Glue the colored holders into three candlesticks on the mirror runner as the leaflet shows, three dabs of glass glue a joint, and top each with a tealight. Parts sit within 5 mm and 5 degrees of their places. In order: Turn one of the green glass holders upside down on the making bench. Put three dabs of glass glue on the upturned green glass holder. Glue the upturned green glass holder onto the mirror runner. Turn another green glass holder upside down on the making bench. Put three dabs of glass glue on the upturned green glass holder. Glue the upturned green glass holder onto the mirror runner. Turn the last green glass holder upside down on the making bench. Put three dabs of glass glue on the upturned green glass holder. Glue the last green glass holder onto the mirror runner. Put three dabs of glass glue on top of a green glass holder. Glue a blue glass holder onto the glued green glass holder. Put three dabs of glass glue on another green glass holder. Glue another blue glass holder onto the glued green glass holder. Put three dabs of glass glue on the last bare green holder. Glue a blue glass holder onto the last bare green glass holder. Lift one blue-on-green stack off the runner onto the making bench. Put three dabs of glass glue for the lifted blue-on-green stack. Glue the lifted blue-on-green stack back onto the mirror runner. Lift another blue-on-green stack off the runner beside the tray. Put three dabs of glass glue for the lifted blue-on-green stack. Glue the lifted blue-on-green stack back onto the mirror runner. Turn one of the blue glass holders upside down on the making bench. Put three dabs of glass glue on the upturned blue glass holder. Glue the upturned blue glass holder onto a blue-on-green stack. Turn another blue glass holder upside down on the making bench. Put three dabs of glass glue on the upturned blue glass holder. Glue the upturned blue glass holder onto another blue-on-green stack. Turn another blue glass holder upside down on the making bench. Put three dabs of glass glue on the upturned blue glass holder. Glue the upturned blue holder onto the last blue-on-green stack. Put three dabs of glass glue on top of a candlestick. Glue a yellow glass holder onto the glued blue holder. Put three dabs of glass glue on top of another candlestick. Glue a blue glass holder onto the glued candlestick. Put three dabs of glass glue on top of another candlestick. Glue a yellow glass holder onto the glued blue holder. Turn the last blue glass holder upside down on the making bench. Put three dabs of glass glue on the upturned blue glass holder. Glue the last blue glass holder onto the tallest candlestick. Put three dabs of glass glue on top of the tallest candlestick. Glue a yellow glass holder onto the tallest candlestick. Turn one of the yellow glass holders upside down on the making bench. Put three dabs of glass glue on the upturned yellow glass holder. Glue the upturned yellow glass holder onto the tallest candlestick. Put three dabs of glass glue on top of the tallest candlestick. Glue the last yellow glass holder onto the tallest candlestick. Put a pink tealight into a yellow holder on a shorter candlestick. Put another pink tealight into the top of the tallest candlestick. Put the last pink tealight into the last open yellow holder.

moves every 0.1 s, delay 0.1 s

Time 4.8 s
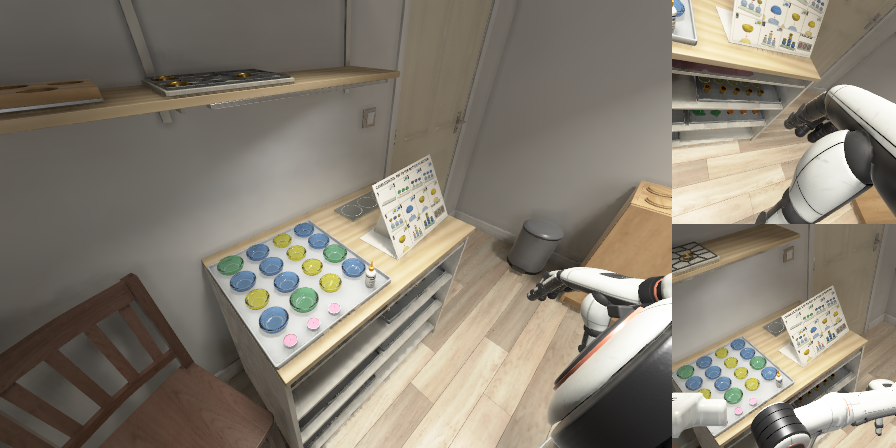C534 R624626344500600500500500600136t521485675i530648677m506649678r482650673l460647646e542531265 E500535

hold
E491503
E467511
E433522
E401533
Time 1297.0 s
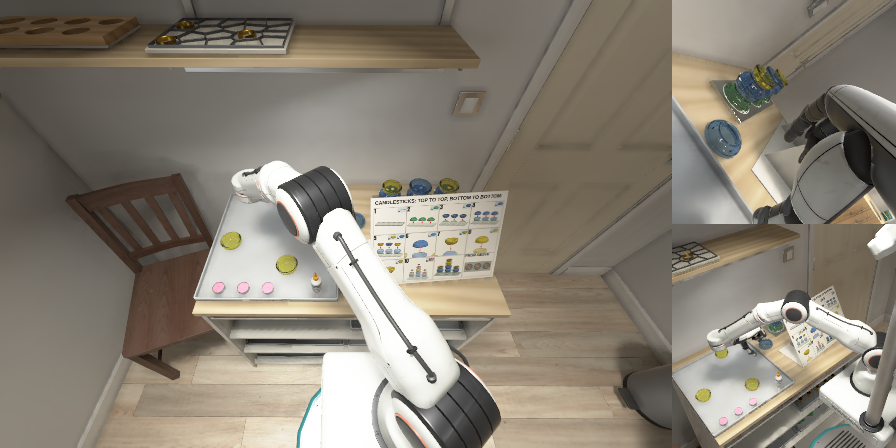C549 R495673408547587485583461540066t521506676i521626678m509562605r486557594l470555585e493575330 E500550

R489495486486490499500
R489495485486490499500
R490496485487491499500
R490496485487490499500
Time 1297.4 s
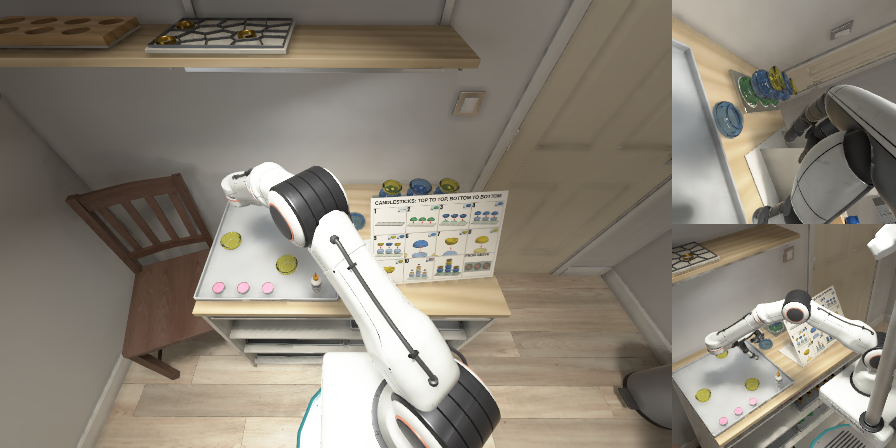C549 R491671402553581475575470559066t521506676i521626678m509562605r486557594l470555585e491572327 E500550

R490495485486490499500
R490496484486490499500
R490497483486490499500
R491497483486491500500
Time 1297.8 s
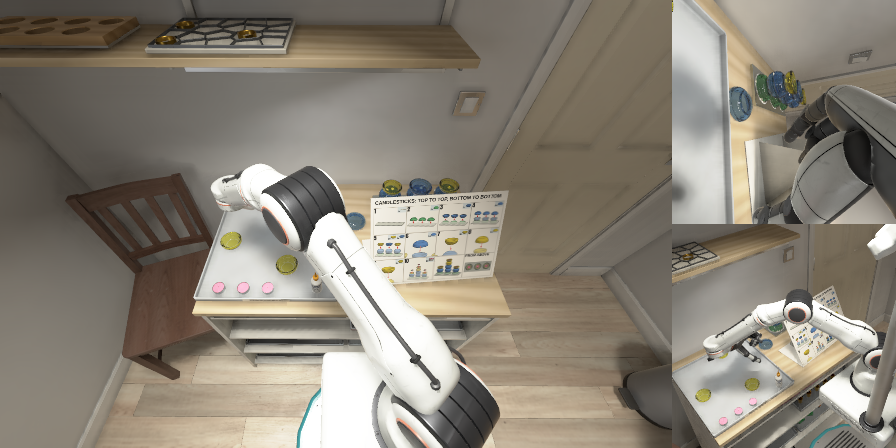C549 R486669395559574468563483575066t521506676i521626678m509562605r486557594l470555585e489570324 E500550

R490497483486491500500
R490497483486491500500
R491497483486490500500
R491496483487490500500
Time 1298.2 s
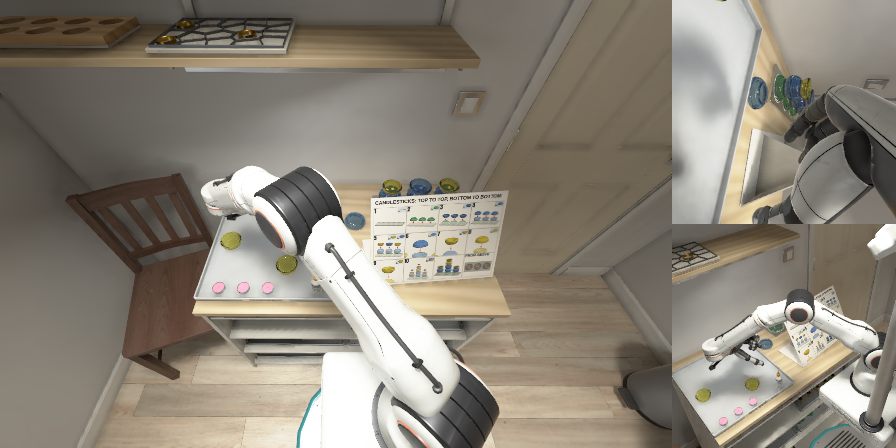C549 R482668388565566461551500586066t521506676i521626678m509562605r486557594l470555585e488567321 E500550

R491497482487491501500
R492498482486491501500
R492498482486490501500
R491497482486490501500
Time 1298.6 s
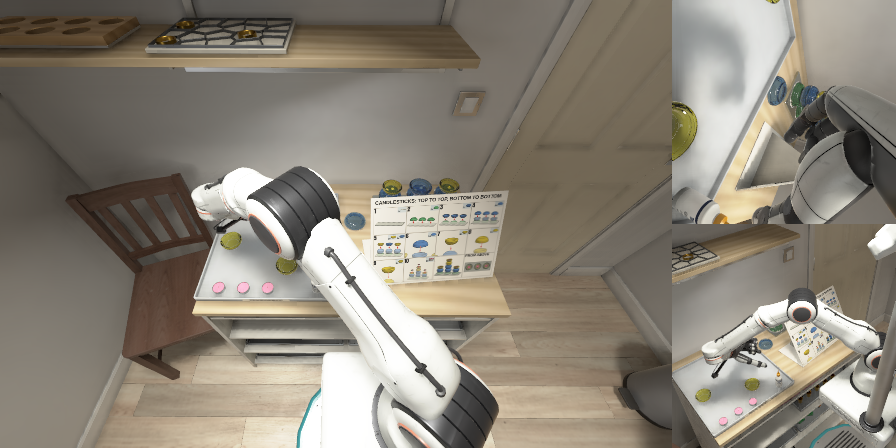C549 R478667380571557459537519591066t521506676i521626678m509562605r486557594l470555585e487565317 E500550

R492497482486490501500
R492497482487490501500
R492498482487490501500
R492498482487490501500
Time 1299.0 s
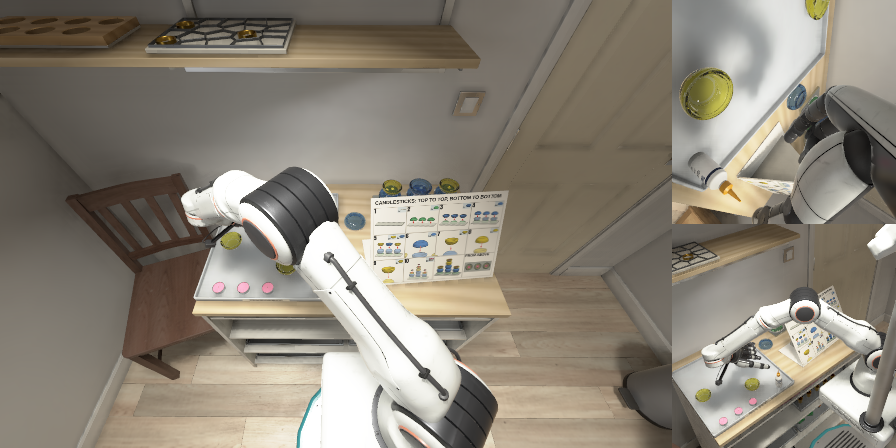C549 R474665373577549460522538590066t521506676i521626678m509562605r486557594l470555585e487562314 E500550

R492499483487490501500
R492499483486490502500
R494499482486490502500
R494499482487490501500
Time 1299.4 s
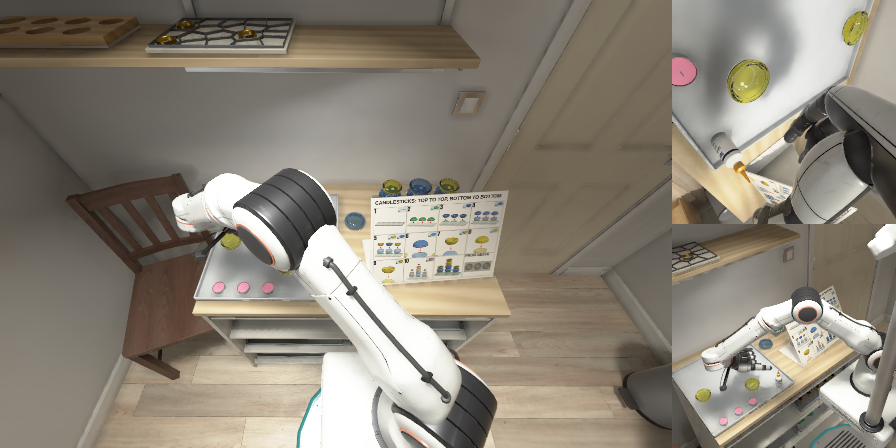C549 R471665366583542463508557582066t521506676i521626678m509562605r486557594l470555585e486560311 E500550

R494499484489491501500
R495499487491493501500
R498499491494495501500
R499499494496497501500
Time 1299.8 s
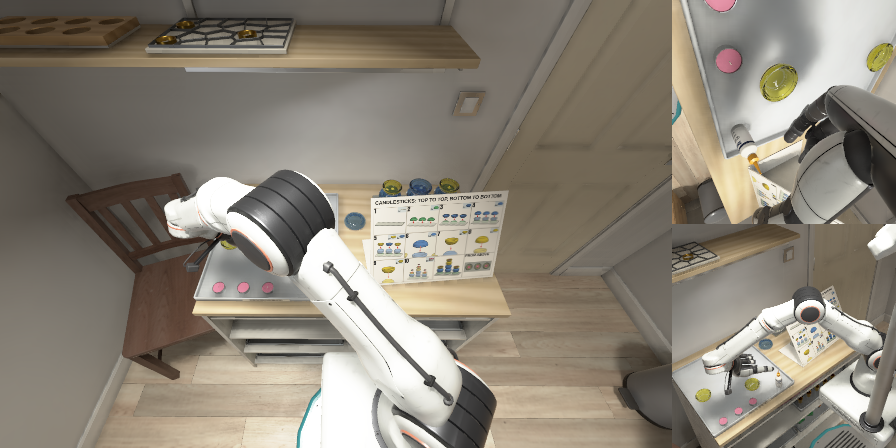C549 R468665360588537469497569572066t521506676i521626678m509562605r486557594l470555585e486559308 E500550

hold
R500499499
hold
hold
